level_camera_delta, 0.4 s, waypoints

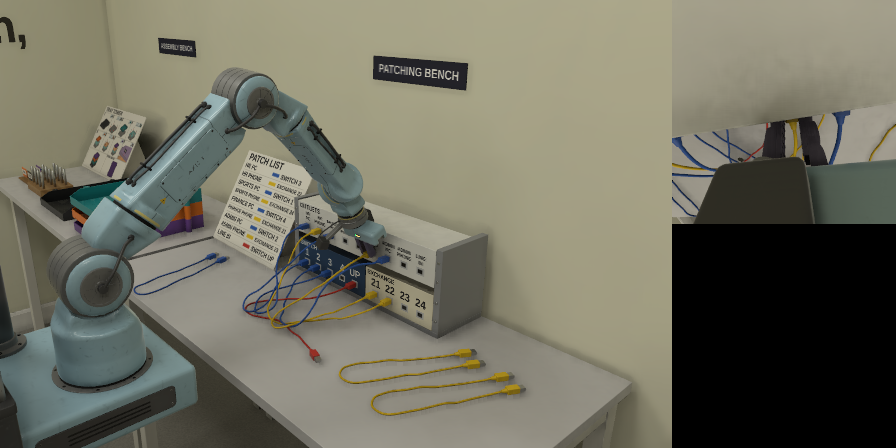R 71 543 1350, 32 91 27, 65 0 -76, 14. Base. Camera 1446, 0 33 94, 100 0 0

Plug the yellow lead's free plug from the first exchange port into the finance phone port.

R499502500500500500515 B500500500
